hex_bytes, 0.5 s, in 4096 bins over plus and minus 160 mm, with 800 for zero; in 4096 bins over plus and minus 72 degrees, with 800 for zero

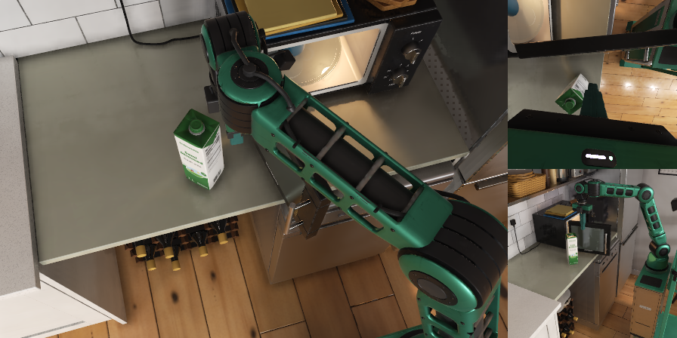R -22 818 433, 1 100 0, 21 0 -98, 0. Camera 1082, 1 91 41, 100 -1 0

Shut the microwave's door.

9DF9A88ED8057FE41DFFF
